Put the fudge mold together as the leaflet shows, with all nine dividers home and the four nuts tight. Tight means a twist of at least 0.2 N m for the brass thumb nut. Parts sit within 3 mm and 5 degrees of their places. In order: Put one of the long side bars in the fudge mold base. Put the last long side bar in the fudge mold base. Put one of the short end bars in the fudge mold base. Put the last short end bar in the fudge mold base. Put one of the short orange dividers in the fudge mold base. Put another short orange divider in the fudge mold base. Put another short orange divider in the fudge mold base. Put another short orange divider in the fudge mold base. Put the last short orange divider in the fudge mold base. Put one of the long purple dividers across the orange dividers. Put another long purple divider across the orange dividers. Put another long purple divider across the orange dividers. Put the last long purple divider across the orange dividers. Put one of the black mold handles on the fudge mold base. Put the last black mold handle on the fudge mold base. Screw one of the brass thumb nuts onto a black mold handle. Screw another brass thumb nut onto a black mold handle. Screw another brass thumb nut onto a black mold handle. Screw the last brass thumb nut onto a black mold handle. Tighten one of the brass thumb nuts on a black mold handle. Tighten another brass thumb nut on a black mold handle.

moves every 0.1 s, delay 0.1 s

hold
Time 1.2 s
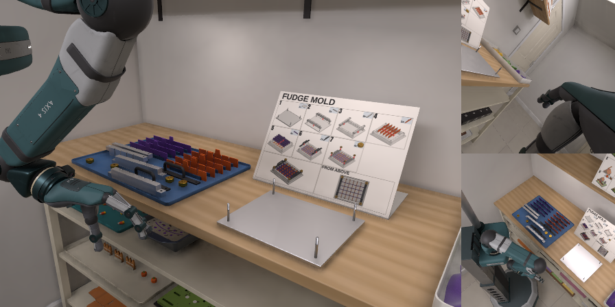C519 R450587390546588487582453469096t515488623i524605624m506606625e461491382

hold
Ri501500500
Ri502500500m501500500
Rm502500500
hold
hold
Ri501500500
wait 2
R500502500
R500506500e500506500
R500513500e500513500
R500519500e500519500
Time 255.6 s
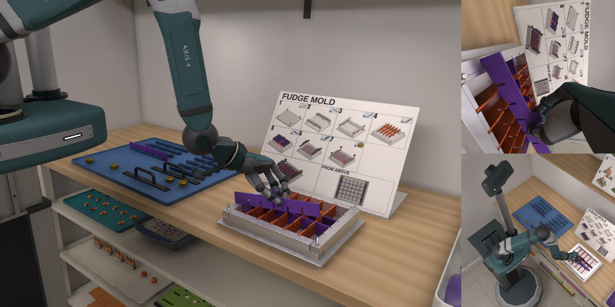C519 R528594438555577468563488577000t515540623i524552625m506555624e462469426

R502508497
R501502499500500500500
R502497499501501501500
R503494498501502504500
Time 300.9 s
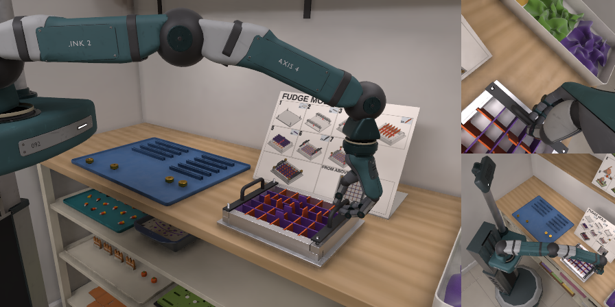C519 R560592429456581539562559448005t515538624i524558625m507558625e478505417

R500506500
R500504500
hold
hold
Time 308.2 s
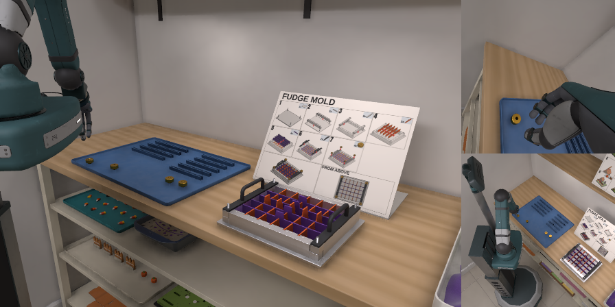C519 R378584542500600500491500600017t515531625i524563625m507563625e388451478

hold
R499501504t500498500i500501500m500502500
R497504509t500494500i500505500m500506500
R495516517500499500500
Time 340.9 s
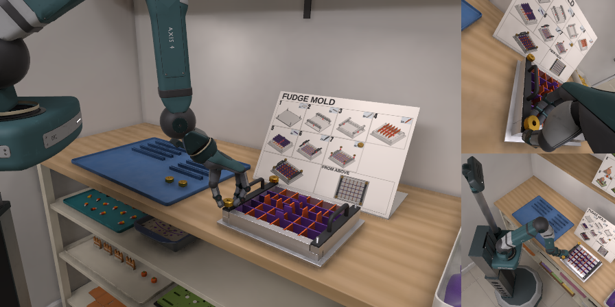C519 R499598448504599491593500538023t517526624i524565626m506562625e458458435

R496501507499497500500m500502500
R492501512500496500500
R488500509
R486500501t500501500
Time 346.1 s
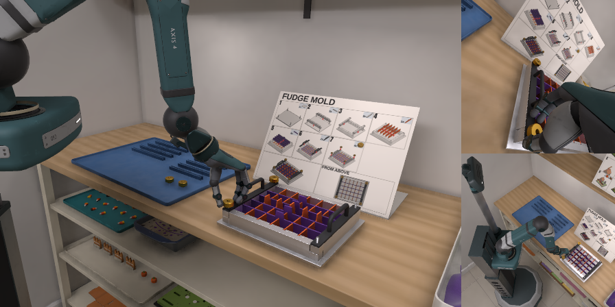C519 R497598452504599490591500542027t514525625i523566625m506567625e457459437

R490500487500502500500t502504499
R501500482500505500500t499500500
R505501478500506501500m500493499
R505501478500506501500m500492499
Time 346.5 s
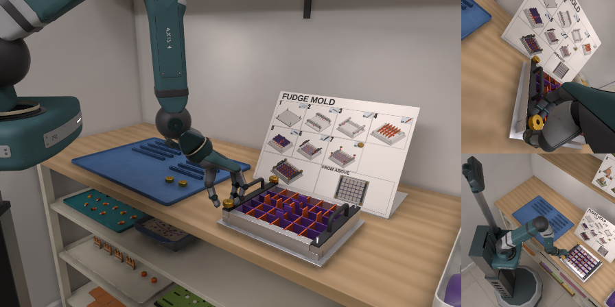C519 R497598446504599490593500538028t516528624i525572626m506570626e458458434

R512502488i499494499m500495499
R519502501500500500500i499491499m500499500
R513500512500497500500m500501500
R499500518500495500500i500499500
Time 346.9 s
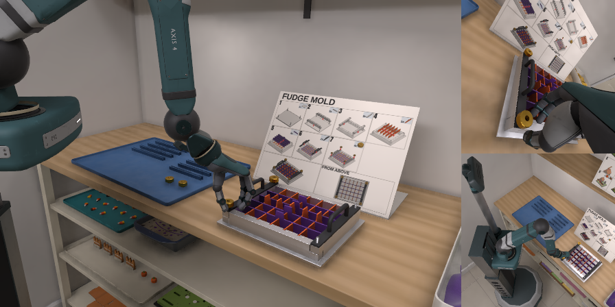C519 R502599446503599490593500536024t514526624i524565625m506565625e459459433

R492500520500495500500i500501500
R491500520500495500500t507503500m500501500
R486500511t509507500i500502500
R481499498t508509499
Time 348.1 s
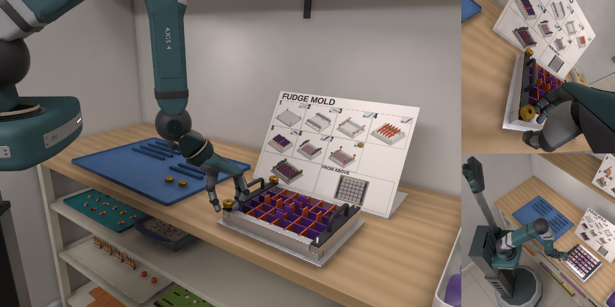C519 R497598443504599490594500535027t515527624i524573626m506565625e458458432

Ri498487498
R503501501i499487497m500501500
R514501506i499487497
R516500512500498501500
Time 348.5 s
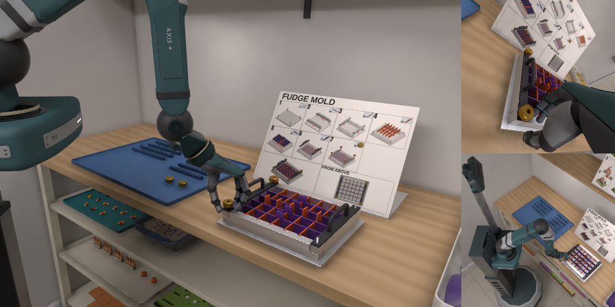C519 R500599443504599490594500535023t515527624i523563624m506567625e459459432

R506499517500496500500
R496499520500495500500i501505501
R493500521500494500500t503501500i501508502
R490500517500495500500t507505500
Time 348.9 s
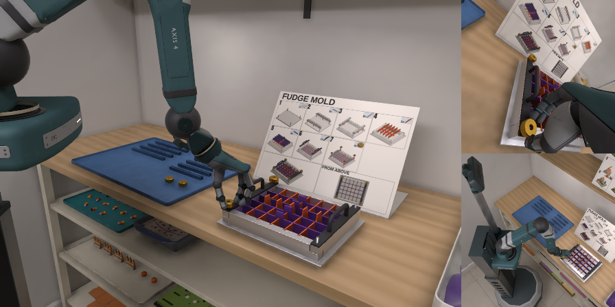C519 R500598450504599490591501541030t509520625i523563624m506567625e458459436

R483499506t508509499
R483499493501501500500t506509499
R494499484501504500500t501502499
R503501480500505500500t499499500
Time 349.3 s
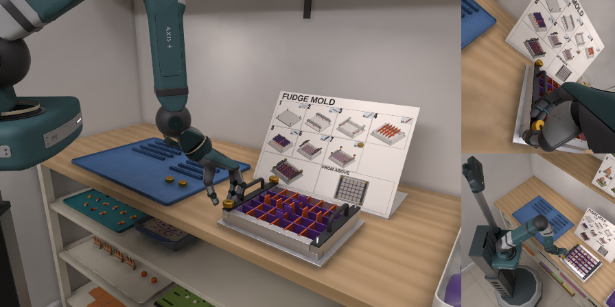C519 R495598450504599490591500541026t517529624i523566625m507574627e457458436

R504501478500506500500m499491498
R507501481500505501500m499491498
R515501492t499499500i499492499m500495499
R517501504500499500500i499491498m501500500
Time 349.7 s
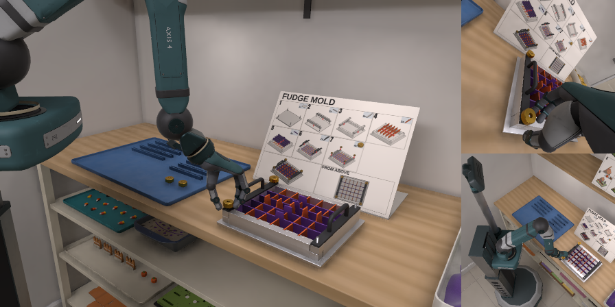C519 R499598444503599490594500535025t516527624i524569626m506565625e459458432

R507500514500497500500m500502500
R497500519500495500500i499500500
R494500521500494500500i500502500
R491500517500495500500t506505500i500502501
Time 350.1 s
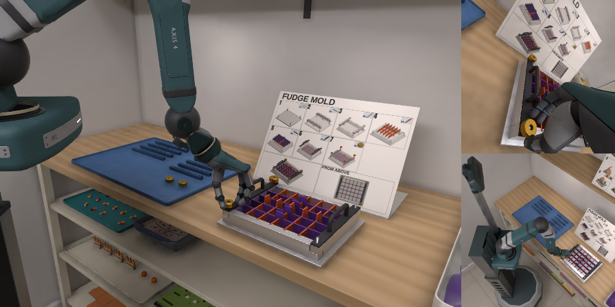C519 R499598450504599490591500541031t510520625i523566625m506566625e458459436

R484499505t507509499
R484499492500501500500t505509499
R494499484501504500500t501502500
R503500480500506500500t499499501
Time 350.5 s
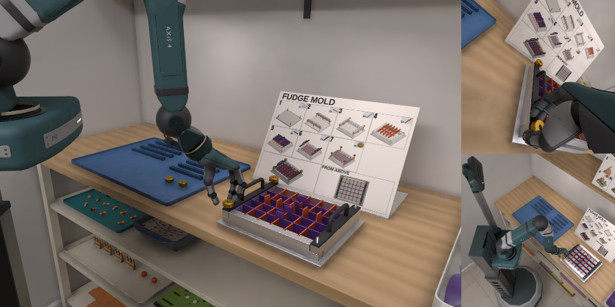C519 R495598449504599490591500541026t517529624i524567626m507573627e457458436

R504501478500506500500m500492499
R507501481500505500500t498499500m500492498
R515501493i499492498m500497499
R517501505500499501500i499491498m500501500
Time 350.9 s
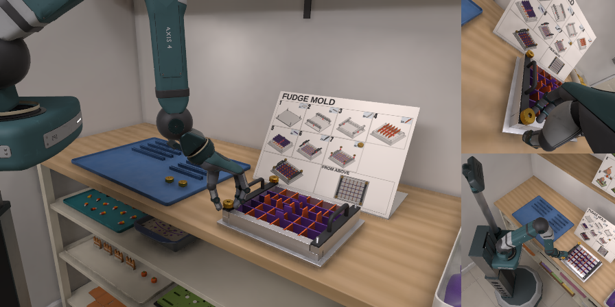C519 R499598444504599491594500535025t515527625i524568626m506565625e459458432

R508501515499496500500i500497499
R497500519500495500500i500500501
R493500521500495500500t503502500i500502501
R490500517500496500500t508505500
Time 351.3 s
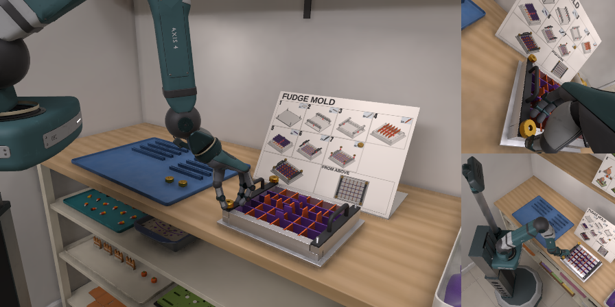C519 R500598450504599490591500541032t509520625i524566626m506567625e458459436

R483501506t509509499
R483501493500501500500t506509499
R493500484500503500500t501502500
R503500480500505500500t498499500
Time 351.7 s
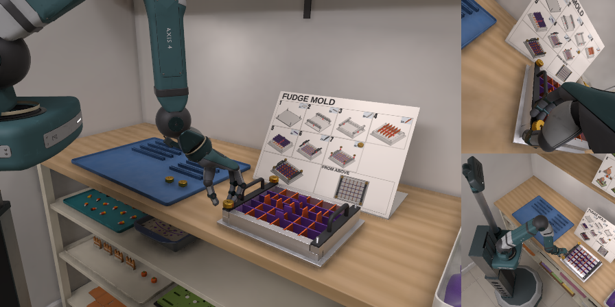C519 R495598450505599490591500541027t518529624i524567626m507574627e457458436

R504501478500506500500m499492498
R507501481500505501500i499497499m499491498
R516500492i498492498m499493498
R518500504500500500500i498490498m500499500
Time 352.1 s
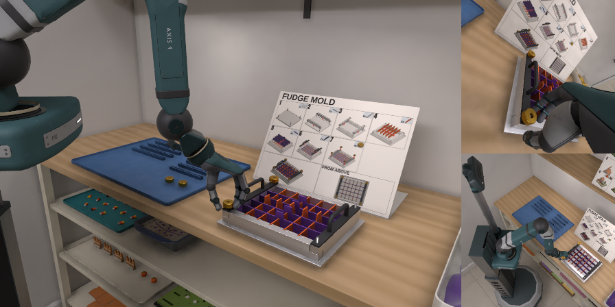C519 R499598444503599490594500535025t515527624i524569626m506565625e459458433

R508500514500497500500i499496499m500502500
R497500519500495500500i500500501
R493500521500494500500
R489501517500495500500t509505500i500502500
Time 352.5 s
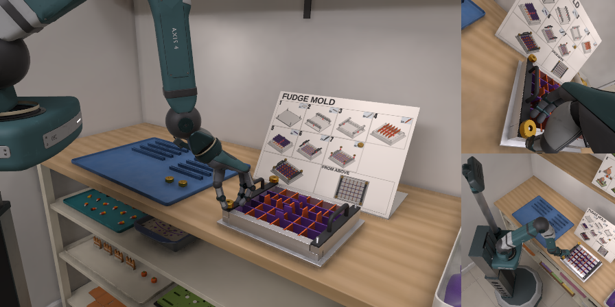C519 R500598450504599490591500541032t507520624i524566626m506567625e458459436

R482500506t511509500i500501500
R482500492500501500500t508510499
R493500483501504500500t501502500
R503500480500506500500t498499500
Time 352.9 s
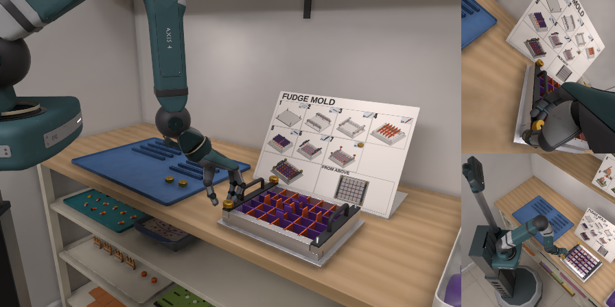C519 R495598450505599490591500541027t518529624i524567626m507574627e457458436

R505500478500506501500m499491498
R508500481500505501500m499490498
R516500491i498492498m500492498
R517500504500500500500i498490498m500498500
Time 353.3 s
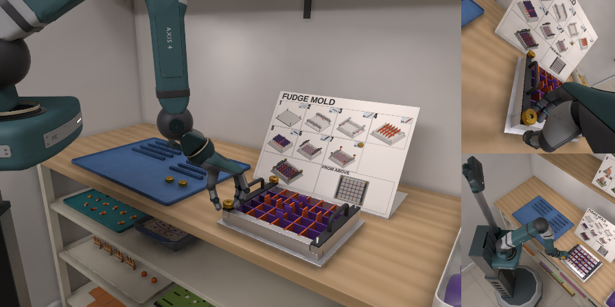C519 R499598444503599490594500535025t515527624i524569626m506565625e459458433

R508500514500497500500i499496499m500502501
R497500519500495500500i500500501
R494499521500494500500i500502501
R494499518500495499500t507506500m500501500
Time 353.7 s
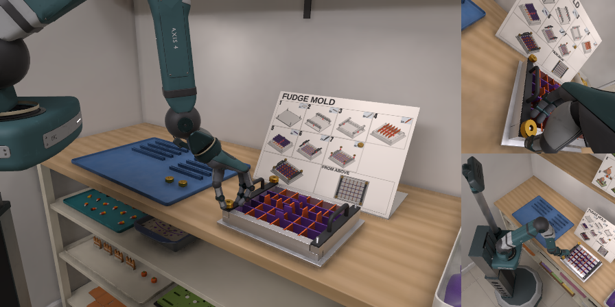C519 R499598450504599490591501541032t509520625i524566626m506567626e458459436

R492500508t508509500
R492497498500500500500t506510499
R495490495t502504499
R497483497t499494500i500506500m500505500
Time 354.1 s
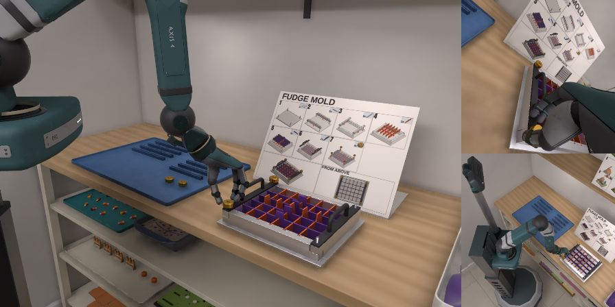C519 R497596451504599490591500542023t518529624i523567626m506567625e456457437

R498478500
R499480500t498493500
R500489500m500502500
R500497500
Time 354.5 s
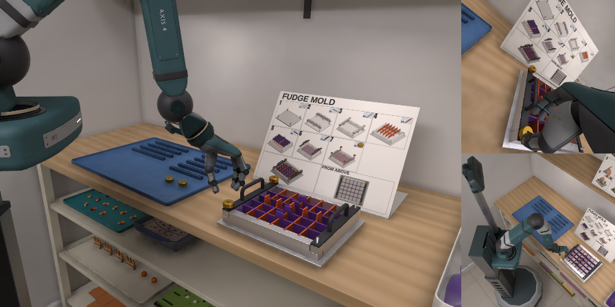C519 R496589451504599490591500542035t516522624i523572626m506572625e451451435

hold
hold
R495496507501499500500
R488494516501496500500
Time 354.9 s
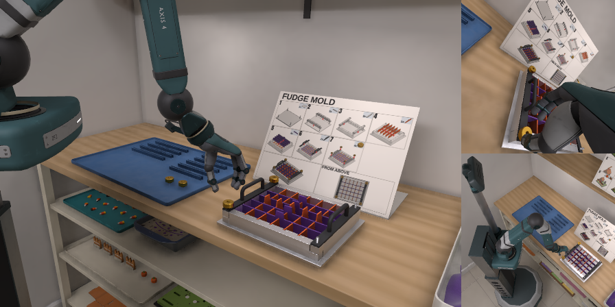C519 R496589452504599491590500543036t516521624i523573626m506572625e450450436

R478497529501493501500
R470503539502490501500i500499500
R466507545502489501500
R465509547502488501500
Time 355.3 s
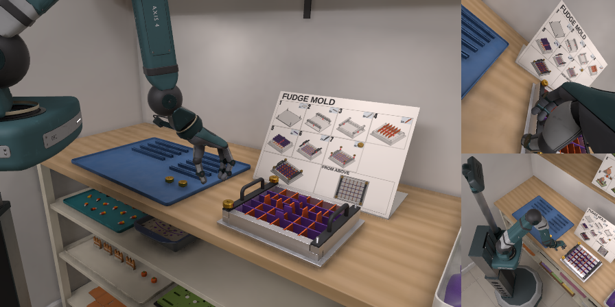C519 R485589467504600493584500554036t515521624i523572626m506572625e446450444

R465509548502488502500
R464509548502488502500t500501500m500499500
R464509548502488502500
R464509548502487502500
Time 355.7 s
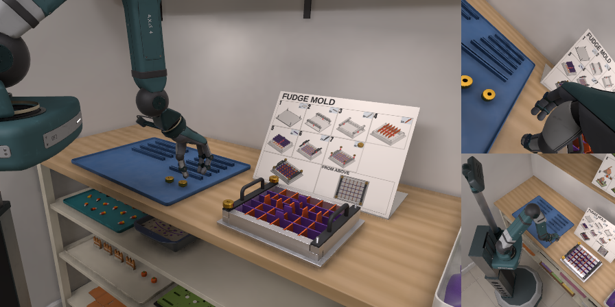C519 R471593485503600496573500568035t516522624i523572626m506572625e441453457

R465509547502488502500
R466509545502489502500
R469508541502490502500
R472509536502492502500
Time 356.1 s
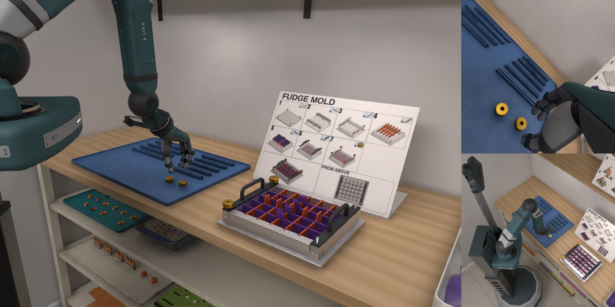C519 R458596503501600499561501579034t516522624i523572626m506571625e434456468

R480509525502494501500
R488509514
R495505506
R498502503
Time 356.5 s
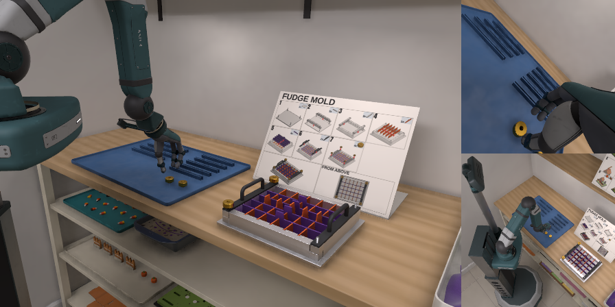C519 R452600510500600500557500582034t516522624i523572626m506571625e432460474

hold
R499500500
R500501500
R500508500
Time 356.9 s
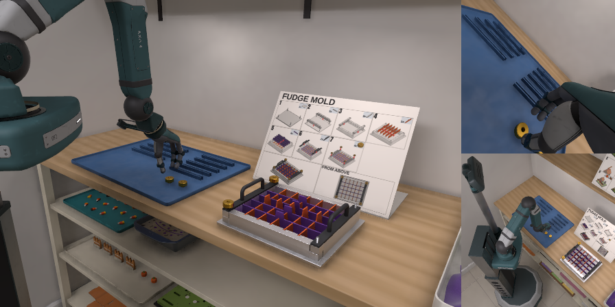C519 R452600511500600500557500582034t516522624i523572626m506571625e432460474

R500514500
R500516500499499500500
R500515500
R500514499500500500500
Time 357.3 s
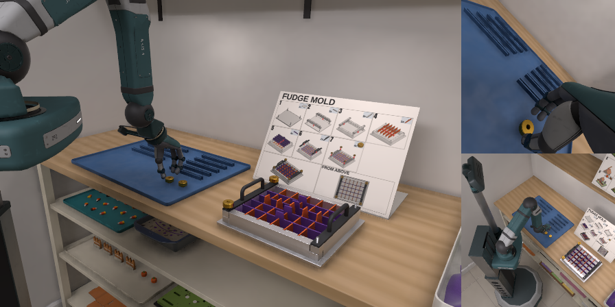C519 R452606511500600499556501583034t516522624i523572626m506571625e434466477

R500513499t500504500i500494500m500495500
R500508499
R500504499t499504500i500493500m500495500
R500500500t499504500i500493500m500495500
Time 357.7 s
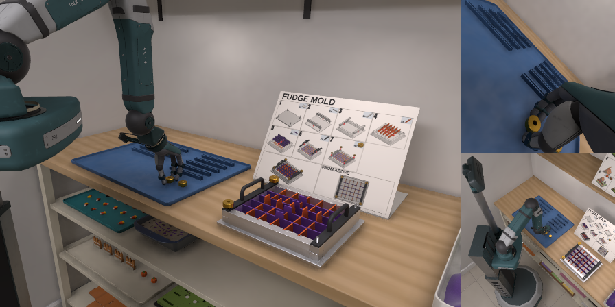C519 R452610510500600500557500582026t516526624i524567626m506567625e435469479

Rt500504500i500493499m500495500
Rt500501500i500498499m500495500
Rt500499500m500494500
Rt501504499i500496499m500499499
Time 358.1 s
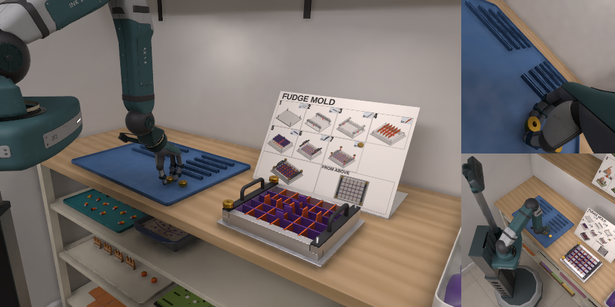C519 R452610511500600500557500582022t515526625i524564625m506562626e435469479

Rt501509498i499494499m500498498
R500499500t501507499i500495500m500500499
R500494500t500508498i499496499m500498499
R500488499i499495498
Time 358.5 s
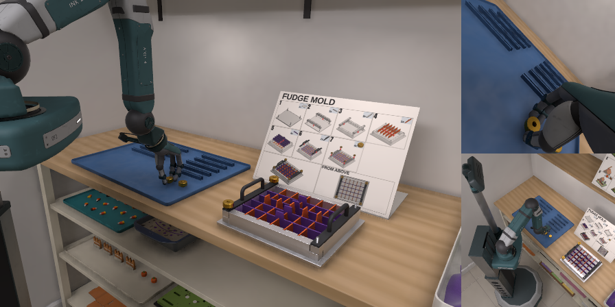C519 R452609511500600500557500582021t515527624i524563626m506563625e435468478

R500483500t501509498m500497499
R501480499
R505480494500502500500i499494499
R512481485500505500500
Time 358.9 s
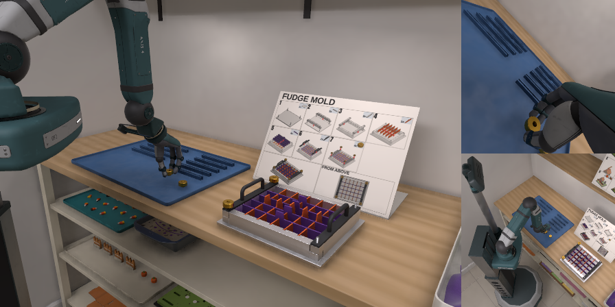C519 R453601510500600500557500582020t515527624i524563625m506562625e433461474

R522483472500509500500
R531485461500513500500
R535486455500515500500
R535488453500515500500t502510498i499493498m500496499
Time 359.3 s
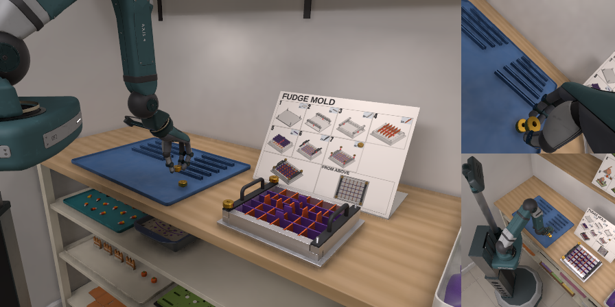C519 R464595496500600500570500571020t515527624i524562626m506562625e438455463

R536488452499516500500t502511497m500496498
R538488451499516500500
R538489451499516500500
R539491453500516499500
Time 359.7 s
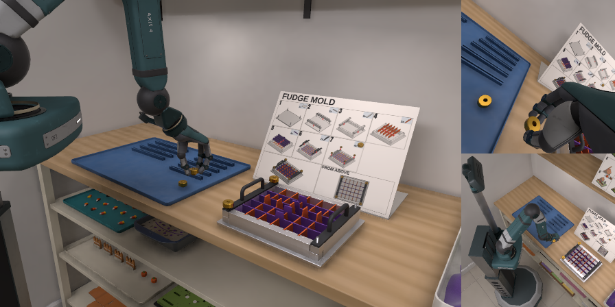C519 R478590477499600500585501553020t515528624i524562626m507562625e443450450

R540494454500515499500
R540496454499515500500
R541498454499515500500
R543499454500514499500
